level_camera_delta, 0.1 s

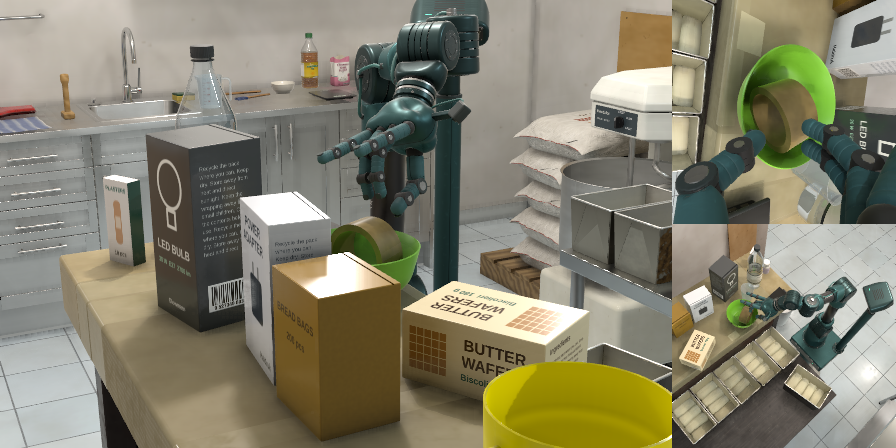R 65 358 1316, -28 75 -60, -64 -61 -47, 32, tips 0 -27 144, 35 102 129, 12 24 147, -12 24 147, -35 102 130. Camera 1697, 0 29 96, 100 2 0

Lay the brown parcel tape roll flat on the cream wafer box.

R504499495508475510499t500500501i500500500m500500500r500500500l500502499
